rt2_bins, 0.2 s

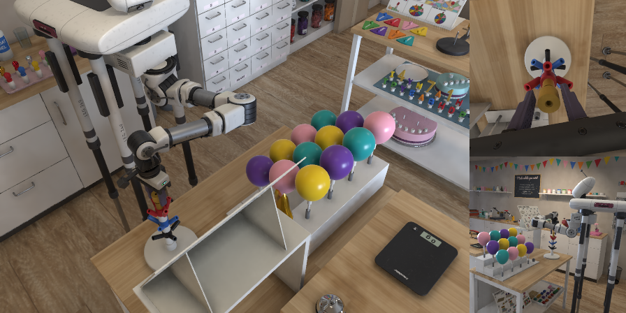R 528 -326 1060, 0 0 -100, -100 -1 0, 42. Base. Camera 1250 -767 2004, -47 54 -70, 78 63 -5

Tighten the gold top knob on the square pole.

0 128 128 129 128 128 185 158 128 128 128
